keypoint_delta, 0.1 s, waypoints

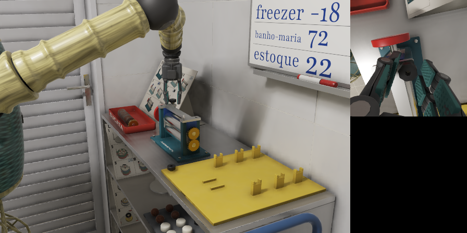R -16 369 1414, 1 100 0, 100 -1 -5, 37. Base. Camera 546, -1 30 95, 100 2 0

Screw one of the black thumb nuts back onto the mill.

R500501499506499463494499539 B501500500
